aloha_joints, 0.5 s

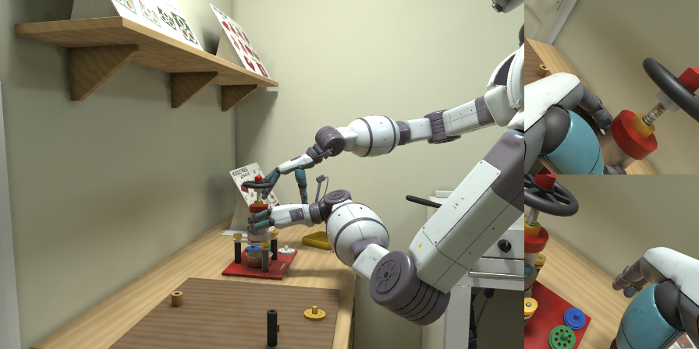R joints 82 65 -75 107 49 -46 41, 757 -315 195, 17 4 -98, 96 22 17, 119, tips 21 -14 152, 30 130 154, 6 130 154. L joints 50 7 -60 93 -39 -82 151, 775 -128 154, 86 -38 -34, -41 -91 0, 42, tips 20 -25 153, 28 -87 154, 5 -88 154. Torso joints 519. Base. Camera 282 1089 457, 37 -92 -12, -93 -37 -1
[0.875, 0.114, -1.053, 1.626, -0.684, -1.438, 2.639, 0.35, 0.020, -0.025, 0.153, 0.028, -0.087, 0.154, 0.005, -0.088, 0.154, 1.432, 1.133, -1.314, 1.862, 0.849, -0.796, 0.720, 1.00, 0.021, -0.014, 0.152, 0.030, 0.130, 0.154, 0.006, 0.130, 0.154, 0.519, 0.000, 0.000, 0.000]

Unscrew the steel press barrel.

[0.926, -0.057, -1.064, 1.424, -0.796, -1.739, 2.753, 0.23, 0.026, -0.060, 0.143, 0.029, -0.064, 0.148, 0.006, -0.077, 0.151, 1.431, 1.133, -1.314, 1.863, 0.847, -0.795, 0.722, 1.00, 0.021, -0.013, 0.152, 0.030, 0.130, 0.154, 0.006, 0.130, 0.154, 0.520, 0.000, 0.000, 0.000]
